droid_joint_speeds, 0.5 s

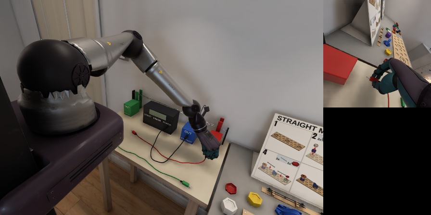R joints -11 88 -51 90 49 20 63, 465 -315 56, 8 -2 -100, -27 -96 0, 7, tips 14 34 124, 24 55 126, 7 58 125, -10 43 56, -22 42 51. Torso joints 856. Base. Camera -133 -303 582, 81 32 -49, 42 -90 10

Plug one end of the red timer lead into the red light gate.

[0.00, 0.06, -0.05, -0.15, -0.03, 0.06, 0.01, 1.00, 0.002, 0.000, 0.001, 0.000, 0.000, 0.000, 0.000, 0.000, 0.000, 0.000, 0.000, 0.000, 0.000, 0.000, 0.000, 0.000, 0.000, 0.000, 0.000]
